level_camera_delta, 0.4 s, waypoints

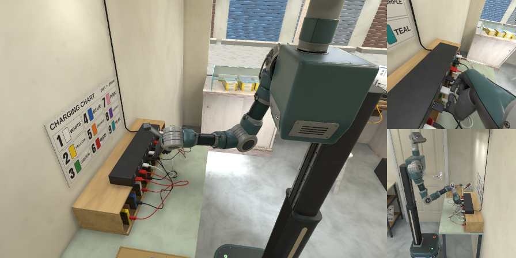R -149 605 729, -47 88 1, 13 5 99, 0, tips 17 37 106, 18 57 108, 6 43 74, -10 40 66, -22 39 60. Base. Camera 731, 2 54 84, 100 -3 0

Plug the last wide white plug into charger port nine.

R491498500500500501500t500504500i501495500m500500500r500500500l501500499 B499500499
